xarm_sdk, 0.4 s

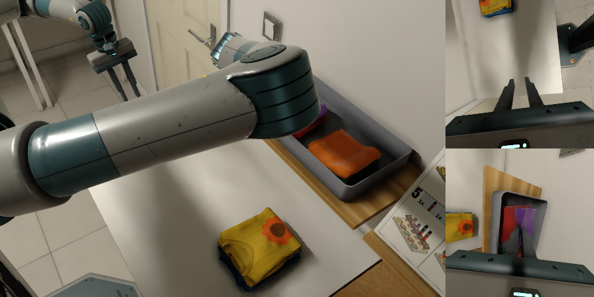R 736 -146 470, 65 0 -76, 76 0 65, 7. L 455 244 341, 14 -20 -97, -99 0 -15, 30. Base. Camera 175 -717 1115, 37 58 -73, 84 -54 0
right.set_servo_cartesian([735.6, -145.6, 469.5, 139.2, 0.0, 89.8])
right.set_gripper_position(47)
left.set_servo_cartesian([455.4, 244.5, 341.1, -171.4, -11.5, -91.6])
left.set_gripper_position(197)
base.move(0.0, 0.0, 0.0)

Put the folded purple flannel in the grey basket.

right.set_servo_cartesian([729.5, -148.6, 453.3, 150.7, 0.0, 89.8])
right.set_gripper_position(33)
left.set_servo_cartesian([455.5, 244.4, 341.1, -171.5, -11.5, -91.6])
base.move(0.1, 0.0, 0.0)
